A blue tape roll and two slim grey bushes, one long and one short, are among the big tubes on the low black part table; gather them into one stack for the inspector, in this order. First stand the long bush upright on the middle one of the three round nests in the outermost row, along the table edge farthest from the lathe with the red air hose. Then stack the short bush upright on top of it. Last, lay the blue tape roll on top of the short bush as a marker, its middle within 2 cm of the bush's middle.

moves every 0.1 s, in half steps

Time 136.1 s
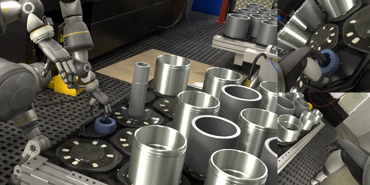C523 R458615530501600499590499457081t513490603i518589604m503589605r489590602l476588586e359579528 L484696647494600501403494523040t513487605i520434605m505434605r492467555l482467550e441580676

L500542500e509522425
L498532499e514516429
L500520500e512510447
Le507504473
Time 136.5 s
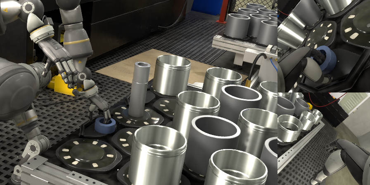C523 R458615530501600499590499457081t513490603i518589604m503589605r489590602l476588586e359579528 L484703647494600501403494523040t513487605i520434605m505434605r492467555l482467550e443584662

hold
hold
hold
Lt500497500i500503500m500503500
Lt500495500i500505500m500505500
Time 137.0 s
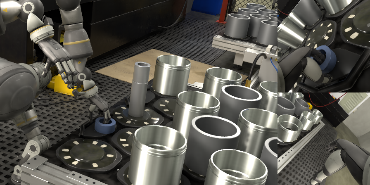C523 R458615530501600499590499456081t513490603i518589604m503589605r489590602l476588586e359579528 L484703647494600501403494523038t513486605i520435605m505436605r492467555l482467550e443584661

Lt500495500i500505500m500505500
Lt500496500i500505500m500505500
Lt500496500i500505500m500505500
Lt500496500i500505500m500505500
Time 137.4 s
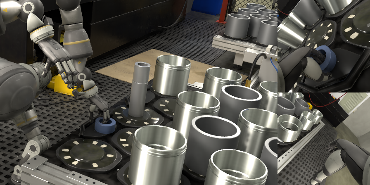C523 R458615530501600499590499456081t513490603i518589604m503589605r489590602l476588586e359579528 L484703647494600501403494523026t513481605i520442605m505442605r492467555l482467550e443584661

Lt500496500i500505500m500505500
Lt500495500i500505500m500505500
Lt500495500i500505500m500505500
Lt500495500i500505500m500505500
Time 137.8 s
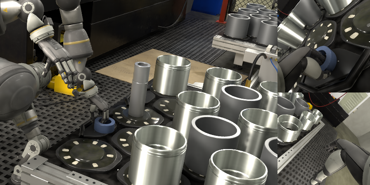C523 R458615530501600499590499456081t513490603i518589604m503589605r489590602l476588586e359579528 L484703647494600501403494523016t513476605i520447605m505447605r492467555l482467550e443584661

Lt500495500i500505500m500505500
Lt500499500i500502500m500501500
Lt500491497i499504498m500504498
Lt501481493i498508496m499508495r500500498l500500498
Lt502475490i498511496m499511494
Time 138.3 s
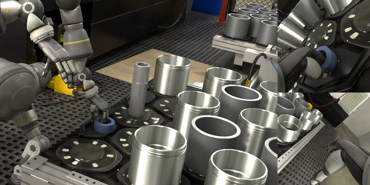C523 R458615530501600499590499456081t513490603i518589604m503589605r489590602l476588586e359579528 L484703647494600501403494523011t513474604i520450605m505450605r492467555l482467549e443584661

Lr500500497l501500498
Li499511496m499511495l501499498
Lr500500498
Lr500500498l500500498
hold
Lr500500498l500500498
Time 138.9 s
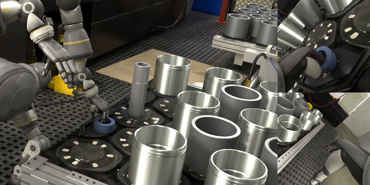C523 R458615530501600499590499457081t513490603i518589604m503589605r489590602l476588586e359579528 L484703647494600501403494523010t513473604i520451605m504450605r492467551l482467546e443584661

L498496499
L497484501
L501470503r500499498l500499499
L506456506
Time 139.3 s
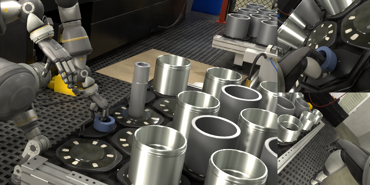C523 R458615530501600499590499457081t513490603i518589604m503589605r489590602l476588586e359579528 L483701647493600501403494522010t512473604i520451605m504450605r492467549l482467544e440583669

L508442507501498498500
L509432511501494498500
L512414515498492499500
L516398516498490499500
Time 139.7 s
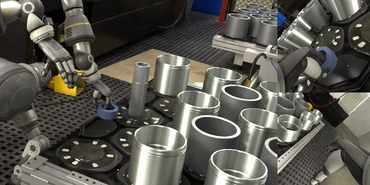C523 R458615530501600499590499457081t513490603i518589604m503589605r489590602l476588586e359579528 L485688649495600501402495520010t512473604i520451605m504450605r492466548l482466544e440574688

L515392518500488500500e529430588
L515392518500488500500e530428574
L518392517498488499500e529428565
L520392515499488497500e527428558
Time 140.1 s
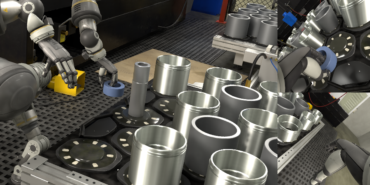C523 R458615530501600499590499457081t513490603i518589604m503589605r489590602l476588586e359579528 L489662654495600500401495510010t512473604i520451605m504450605r492466548l482466544e446559705

L522396522499488497500e527426551
L532398530499488497500e531418544
L539412547499486497500
L547428560499486497500
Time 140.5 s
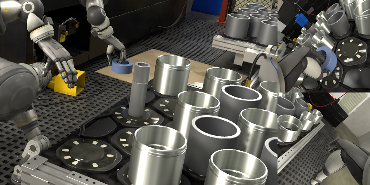C523 R458615530501600499590499456081t513490603i518589604m503589605r489590602l476588586e359578528 L494643659497600499400497502010t512473604i520451605m504450605r492466548l482466544e452542715

L560456573500486500500
L568478578500488500500
L568492580501488498500
L562498574499488497500
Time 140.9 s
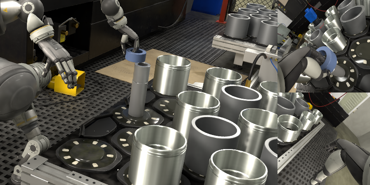C523 R458615530501600499590499457081t513490603i518589604m503589605r489590602l476588586e359579528 L509635677498600499400498491010t512473604i520451605m504450605r492466548l482466544e456531718

L545510553499490497500
L529520533501494498500
L512524515
L504520506
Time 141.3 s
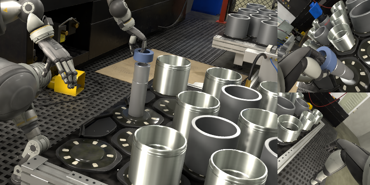C523 R458615530501600499590499457081t513490603i518589604m503589605r489590602l476588586e359579528 L516638685499600498401499486010t512473604i520451605m504450605r492466548l482466544e456533717

L498512499
hold
hold
L500500500
Lt504477490i497512495r500499499l500499499
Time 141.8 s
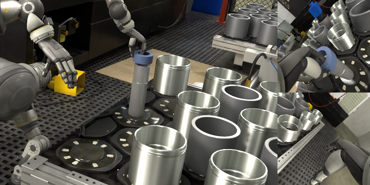C523 R458615530501600499590499457081t513490603i518589604m503589605r489590602l476588586e359579528 L515639685499600499401499486010t512473604i520451605m504450605r492466548l482466544e456535716

L503504499
L503508499
L503510499501500498500
L503510499t502478491r499499500
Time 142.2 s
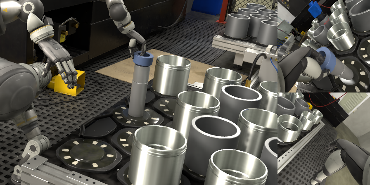C523 R458615530501600499590499457081t513490603i518589604m503589605r489590602l476588586e359579528 L516641685499600499401499486010t513472604i518450605m504450605r492465547l482465543e455537716

L503510499e504508495
L500510500
L499508502502500501500
L500510500
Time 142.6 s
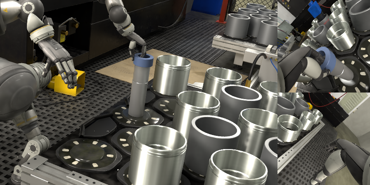C523 R458615530501600499590499457081t513490603i518589604m503589605r489590602l476588586e359579528 L516643685500600499401500486010t513472604i518450605m504450605r491464547l482465543e456538715

L500512500
L500498500
hold
L500500500
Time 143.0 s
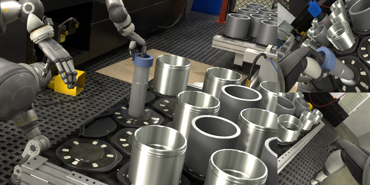C523 R458615530501600499590499457081t513490603i518589604m503589605r489590602l476588586e359579528 L516643685499600500401499486010t513473604i518450605m504451605r491464547l482465543e456538715

hold
Lt501478491
hold
L500502500t500485495i500508497m500507497
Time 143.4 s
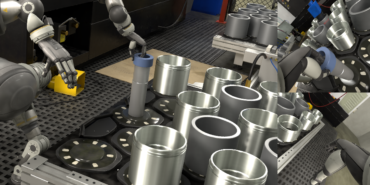C523 R458615530501600499590499457081t513490603i518589604m503589605r489590602l476588586e359579528 L516643685499600499401499486010t513473604i518450605m504451605r491464547l482465543e456538715

Lt500496499i500502499m500502499
L500504500t501500500i500499500m500499500
Lt500501500
Li500499500m500499500
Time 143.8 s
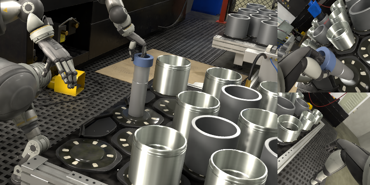C523 R458615530501600499590499457081t513490603i518589604m503589605r489590602l476588586e359579528 L516643685499600500401499486013t513475604i518449605m504449605r491464547l482465543e456539715

Lt500501500i500499500m500499500
L500494500t500503500i499496500m500496500
L500474500t500507500i500491500m500491500r500500501l500501503
L507454504t500509500i501489500m500489500r500502505
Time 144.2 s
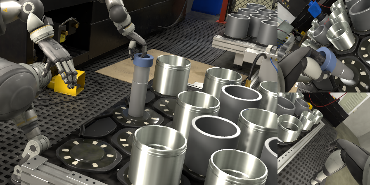C523 R458615530501600499590499457081t513490603i518589604m503589605r489590602l476588586e359579528 L516641685499600500401499486021t513478604i518444605m504445605r491464547l481465543e456536716

L524450517500498500500t500509500i502490500m501490500r500501504l501502505
L544456532l500500503
L568472548500498500500r500500502l500500501
L585484561501496498500l500500501
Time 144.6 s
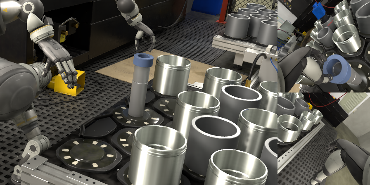C523 R458615530501600499590499457081t513490603i518589604m503589605r489590602l476588586e359579528 L523633689500600500401499485038t513486604i520435605m505435605r491465552l481466547e460529717

L590494564r500500502
L591494562498496499500l501500501
L586494557498496499500r500500502l501500501
L578494552501496498500
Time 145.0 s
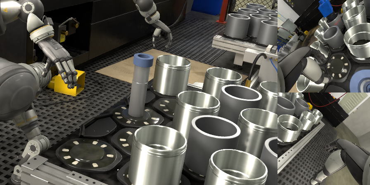C523 R458615530501600499590499457081t513490603i518589604m503589605r489590602l476588586e359579528 L542631703500600499402500482040t513487604i520434605m505435605r491466554l482466548e465533712

L560496541
L545496530500498500500l500501501
L529496520500498500500
L519498513
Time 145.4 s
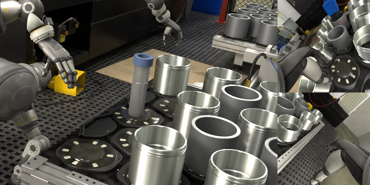C523 R458615530501600499590499457081t513490603i518589604m503589605r489590602l476588586e359579528 L554630711501600499402500480040t513487604i520434605m505435605r491466555l482467550e472535707

L510500508
L503500503
hold
hold
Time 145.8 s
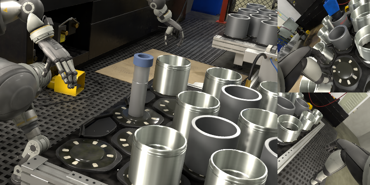C523 R458615530501600499590499457081t513490603i518589604m503589605r489590602l476588586e359579528 L555630712501600499402500480040t513487604i520434605m505435605r491466555l482467550e472536706

hold
hold
hold
hold
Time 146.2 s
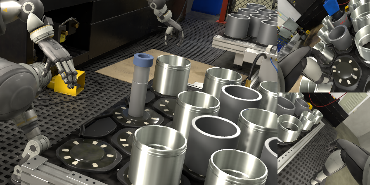C523 R458615530501600499590499457081t513490603i518589604m503589605r489590602l476588586e359579528 L555630712501600499402500480040t513487604i520434605m505435605r491466555l482467550e472536706

hold
hold
hold
hold
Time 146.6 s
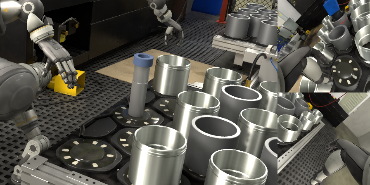C523 R458615530501600499590499457081t513490603i518589604m503589605r489590602l476588586e359579528 L555630712501600499402500480040t513487604i520434605m505435605r491466555l482467550e472536706

done
